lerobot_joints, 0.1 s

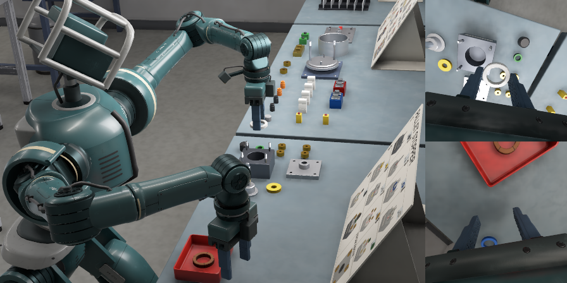R joints 118 48 -113 99 -71 86 -116, 468 -245 73, -1 1 -100, 30 95 0, 60. L joints -44 118 60 112 113 -93 47, 394 298 122, 0 0 -100, -5 100 0, 46. Torso joints 280. Base. Camera 798 -1342 943, -28 84 -46, 96 28 -7
{"right_j1.pos": 118.2, "right_j2.pos": 48.3, "right_j3.pos": -112.7, "right_j4.pos": 98.5, "right_j5.pos": -71.5, "right_j6.pos": 86.5, "right_j7.pos": -116.4, "right_grip.pos": 54, "left_j1.pos": -44.1, "left_j2.pos": 117.7, "left_j3.pos": 59.8, "left_j4.pos": 111.6, "left_j5.pos": 112.8, "left_j6.pos": -93.5, "left_j7.pos": 47.2, "left_grip.pos": 42, "t1.pos": 280.3, "forward.pos": 0.0, "left.pos": 0.0, "turn_left.pos": 0.0}

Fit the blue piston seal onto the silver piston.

{"right_j1.pos": 116.6, "right_j2.pos": 46.6, "right_j3.pos": -114.0, "right_j4.pos": 88.4, "right_j5.pos": -71.8, "right_j6.pos": 86.6, "right_j7.pos": -124.8, "right_grip.pos": 54, "left_j1.pos": -44.1, "left_j2.pos": 117.8, "left_j3.pos": 59.8, "left_j4.pos": 111.5, "left_j5.pos": 112.8, "left_j6.pos": -93.6, "left_j7.pos": 47.2, "left_grip.pos": 33, "t1.pos": 280.0, "forward.pos": 0.0, "left.pos": -0.1, "turn_left.pos": 0.0}
